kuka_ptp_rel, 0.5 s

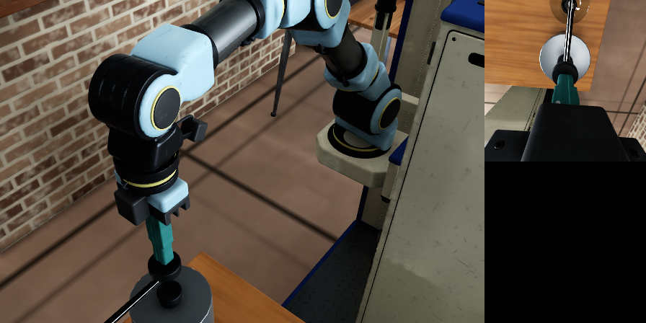R joints 8 34 19 60 -11 88 8, 768 -111 304, 0 0 -100, 0 -100 0, 0. Torso joints 705. Camera 1012 223 820, -58 -47 -67, -63 77 0

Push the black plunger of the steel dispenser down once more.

PTP_REL {A1 -0.13, A2 0.21, A3 -0.03, A4 -0.50, A5 -0.04, A6 0.29, A7 0.02}
GRIP(1.4)
